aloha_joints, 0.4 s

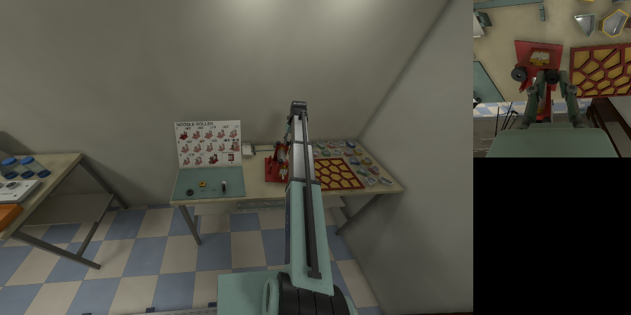R joints 16 99 159 159 0 -99 167, 790 -207 176, 0 0 -100, -4 -100 0, 26. Torso joints 605. Base. Camera 37 164 791, 72 -5 -69, -6 -100 0
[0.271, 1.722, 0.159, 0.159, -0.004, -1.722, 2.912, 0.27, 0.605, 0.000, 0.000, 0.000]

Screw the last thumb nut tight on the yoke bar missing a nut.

[0.269, 1.722, 0.159, 0.159, -0.003, -1.722, 2.897, 0.43, 0.605, 0.000, 0.000, 0.000]
